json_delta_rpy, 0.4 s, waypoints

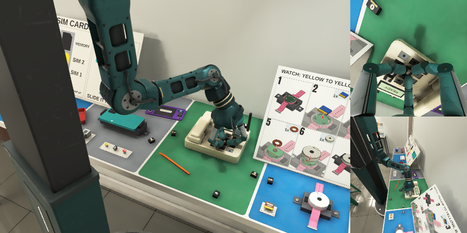R 379 -108 35, 2 0 -100, -42 91 -1, 16, tips 0 -16 136, 13 8 136, -15 9 136. Base. Camera -268 -554 734, 55 57 -61, 72 -69 0

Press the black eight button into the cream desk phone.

{"arm": {"position": {"x": 0.7, "y": 0.7, "z": -0.1}, "rotation": {"roll": 0.1, "pitch": 0.0, "yaw": -0.1}, "grip": 0.12, "thumb": {"thumb_x": 0.0, "thumb_y": -1.5, "thumb_z": 0.0}, "index": {"index_x": 1.0, "index_y": 0.0, "index_z": 0.0}, "middle": {"middle_x": -1.0, "middle_y": 0.5, "middle_z": 0.1}}, "base": {"forward": 0.1, "left": 0.0, "turn_left": 0.0}}
